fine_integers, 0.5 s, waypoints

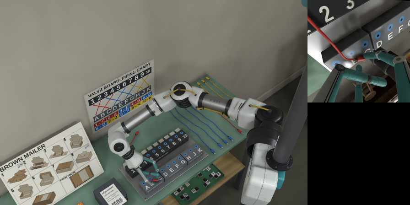R 458 -53 61, -55 -1 -83, -83 -1 55, 49, tips 0 53 154, 17 10 200, -17 10 200. Base. Camera 153 752 1565, 23 -63 -74, -95 -32 -2
45811,-5274,6124,18989,-18699,-5568,4912,0,5345,15438,1720,1003,19959,-1676,1000,19955,0,0,0

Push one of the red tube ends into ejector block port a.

45772,-5258,6071,19118,-18226,-5642,4945,0,5334,15454,1718,1011,19954,-1736,1039,19953,-16,-8,-1
